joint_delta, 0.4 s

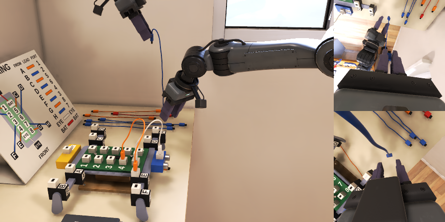R joints 16 7 -63 83 -21 -54 35, 363 131 104, 27 38 -88, 79 -61 -3, 35. L joints 47 63 -54 117 -72 2 47, 400 205 342, 1 -50 -86, 100 2 1, 13. Torso joints 662. Base. Camera -565 11 504, 91 13 -38, 14 -99 0

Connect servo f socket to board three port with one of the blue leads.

R509483502476500505496499 L500500500500500501500487
